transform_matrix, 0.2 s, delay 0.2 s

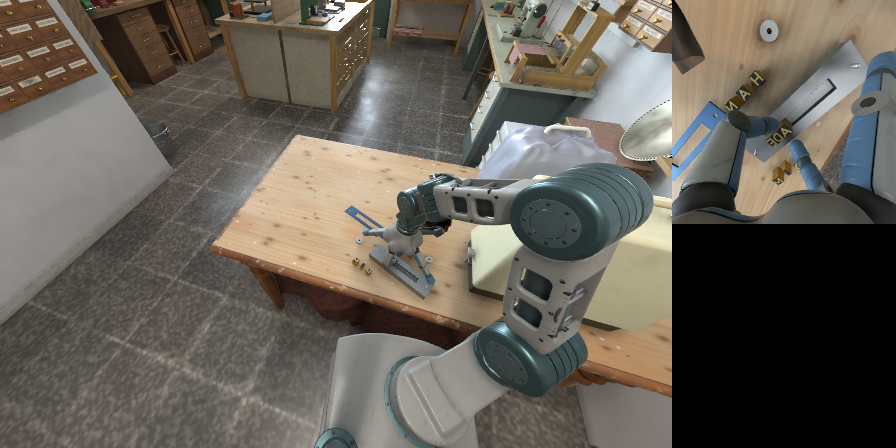R 422 52 61, 0 0 -100, -82 57 0, 27, tips 0 -23 157, 124 0 138, 0 23 158, -124 0 138. Camera 14 175 726, 61 10 -79, 17 -99 0
matrix: -0.566 -0.824 0.000 0.422 -0.824 0.566 -0.001 0.052 0.001 0.000 -1.000 0.061; gripper: 0.027; thumb: 0.000 -0.023 0.157; index: 0.124 0.000 0.138; middle: 0.000 0.023 0.158; ring: -0.124 0.000 0.138

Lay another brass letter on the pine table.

matrix: -0.566 -0.824 0.001 0.422 -0.824 0.566 0.000 0.051 0.000 -0.001 -1.000 0.045; gripper: 0.018; thumb: 0.000 -0.019 0.157; index: 0.123 0.000 0.139; middle: 0.000 0.018 0.158; ring: -0.123 0.000 0.139
